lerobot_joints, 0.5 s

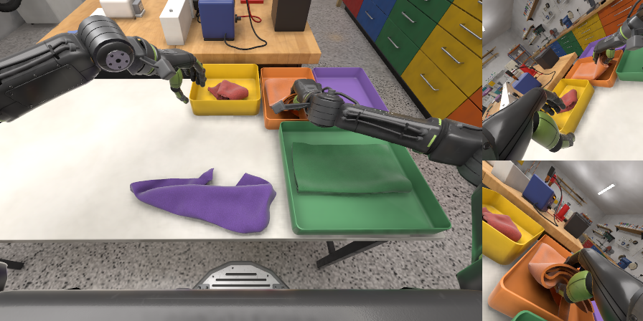R joints 74 43 -89 100 14 -57 82, 630 -175 66, 44 0 -90, 90 0 44, 9, tips 16 36 124, 21 60 125, 4 60 125, -13 57 122, -27 58 109. L joints 87 49 -80 104 70 -52 26, 557 127 170, 17 -12 -98, -81 55 -21, 50, tips 15 -14 124, 21 -79 125, 4 -80 125, -13 -80 122, -28 -82 109. Torso joints 350. Base. Head 0 55. Camera 95 0 508, 57 0 -82, 0 -100 0
{"right_j1.pos": 74.2, "right_j2.pos": 43.5, "right_j3.pos": -89.3, "right_j4.pos": 99.7, "right_j5.pos": 13.5, "right_j6.pos": -57.0, "right_j7.pos": 81.9, "right_grip.pos": 9, "right_thumb_x.pos": 15.7, "right_thumb_y.pos": 36.2, "right_thumb_z.pos": 123.8, "right_index_x.pos": 21.3, "right_index_y.pos": 60.2, "right_index_z.pos": 124.6, "right_middle_x.pos": 3.8, "right_middle_y.pos": 60.2, "right_middle_z.pos": 124.8, "right_ring_x.pos": -12.8, "right_ring_y.pos": 56.6, "right_ring_z.pos": 122.3, "right_little_x.pos": -27.5, "right_little_y.pos": 58.2, "right_little_z.pos": 109.4, "left_j1.pos": 87.0, "left_j2.pos": 49.4, "left_j3.pos": -80.2, "left_j4.pos": 104.5, "left_j5.pos": 70.3, "left_j6.pos": -51.9, "left_j7.pos": 26.3, "left_grip.pos": 52, "left_thumb_x.pos": 15.2, "left_thumb_y.pos": -14.5, "left_thumb_z.pos": 124.2, "left_index_x.pos": 20.8, "left_index_y.pos": -79.1, "left_index_z.pos": 125.3, "left_middle_x.pos": 4.1, "left_middle_y.pos": -80.0, "left_middle_z.pos": 125.3, "left_ring_x.pos": -12.6, "left_ring_y.pos": -80.4, "left_ring_z.pos": 121.9, "left_little_x.pos": -27.7, "left_little_y.pos": -81.9, "left_little_z.pos": 109.3, "t1.pos": 350.1, "forward.pos": 0.0, "left.pos": 0.0, "turn_left.pos": 0.0, "pan.pos": -0.1, "tilt.pos": 55.1}

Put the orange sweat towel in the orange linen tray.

{"right_j1.pos": 74.4, "right_j2.pos": 43.3, "right_j3.pos": -89.3, "right_j4.pos": 99.4, "right_j5.pos": 15.0, "right_j6.pos": -57.0, "right_j7.pos": 81.0, "right_grip.pos": 0, "right_thumb_x.pos": 15.8, "right_thumb_y.pos": 46.0, "right_thumb_z.pos": 120.2, "right_index_x.pos": 20.7, "right_index_y.pos": 55.3, "right_index_z.pos": 122.9, "right_middle_x.pos": 4.0, "right_middle_y.pos": 58.7, "right_middle_z.pos": 124.3, "right_ring_x.pos": -12.8, "right_ring_y.pos": 56.6, "right_ring_z.pos": 122.1, "right_little_x.pos": -27.3, "right_little_y.pos": 58.8, "right_little_z.pos": 109.4, "left_j1.pos": 87.0, "left_j2.pos": 49.4, "left_j3.pos": -80.2, "left_j4.pos": 104.5, "left_j5.pos": 70.3, "left_j6.pos": -51.9, "left_j7.pos": 26.4, "left_grip.pos": 52, "left_thumb_x.pos": 15.3, "left_thumb_y.pos": -15.0, "left_thumb_z.pos": 124.2, "left_index_x.pos": 20.9, "left_index_y.pos": -78.8, "left_index_z.pos": 125.3, "left_middle_x.pos": 4.1, "left_middle_y.pos": -80.0, "left_middle_z.pos": 125.3, "left_ring_x.pos": -12.6, "left_ring_y.pos": -80.7, "left_ring_z.pos": 121.8, "left_little_x.pos": -27.6, "left_little_y.pos": -82.1, "left_little_z.pos": 109.3, "t1.pos": 350.1, "forward.pos": 0.0, "left.pos": 0.0, "turn_left.pos": 0.0, "pan.pos": -0.1, "tilt.pos": 55.1}
